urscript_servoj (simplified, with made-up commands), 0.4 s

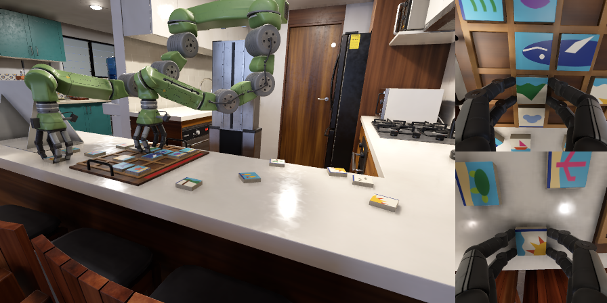R joints 13 42 16 41 138 123 35, 649 -330 978, 0 0 -100, 0 100 0, 50, tips 18 -33 146, 18 33 146, -18 33 146, -18 -33 146. L joints -42 1 52 58 124 143 -14, 423 -114 987, 0 -1 -100, 100 -1 0, 51, tips 18 34 147, 18 -32 146, -18 -33 146, -18 34 146. Torso joints 816. Base. Camera 1122 546 1225, -87 -42 -26, -44 90 2
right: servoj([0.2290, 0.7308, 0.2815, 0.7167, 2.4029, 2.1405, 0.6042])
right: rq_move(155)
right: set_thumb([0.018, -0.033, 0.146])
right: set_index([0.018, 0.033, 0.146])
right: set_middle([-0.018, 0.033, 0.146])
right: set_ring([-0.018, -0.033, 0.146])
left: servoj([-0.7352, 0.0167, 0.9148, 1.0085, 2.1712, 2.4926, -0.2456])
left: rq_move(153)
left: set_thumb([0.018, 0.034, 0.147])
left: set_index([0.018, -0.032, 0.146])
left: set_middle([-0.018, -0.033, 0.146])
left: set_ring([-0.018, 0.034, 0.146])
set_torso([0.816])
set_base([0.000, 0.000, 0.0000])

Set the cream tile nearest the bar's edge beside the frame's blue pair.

right: servoj([0.2141, 0.6905, 0.3941, 0.7257, 2.3217, 2.2719, 0.4147])
right: rq_move(189)
right: set_thumb([0.018, -0.024, 0.144])
right: set_index([0.018, 0.019, 0.143])
right: set_middle([-0.018, 0.019, 0.143])
right: set_ring([-0.018, -0.019, 0.143])
left: servoj([-0.7281, -0.0001, 0.9621, 0.9993, 2.1336, 2.5417, -0.2645])
left: rq_move(152)
left: set_thumb([0.019, 0.033, 0.146])
left: set_index([0.018, -0.033, 0.146])
set_base([0.000, 0.000, 0.0001])
